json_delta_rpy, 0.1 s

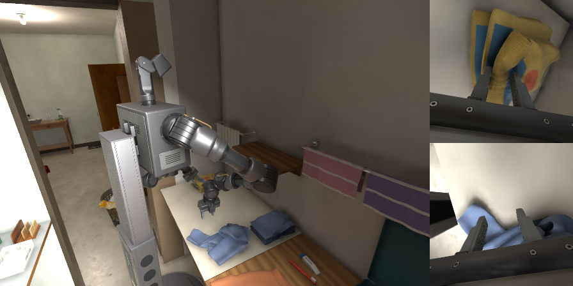R 240 -123 116, 7 30 -95, 97 -23 0, 50. L 469 297 70, 57 -6 -82, 80 -18 57, 33. Base. Camera -330 -919 874, 60 73 -33, 76 -64 -5

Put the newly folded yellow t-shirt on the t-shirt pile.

{"left": {"position": {"x": -1.3, "y": 0.6, "z": -0.3}, "rotation": {"roll": -0.3, "pitch": -0.2, "yaw": 0.4}, "grip": 0.41}}
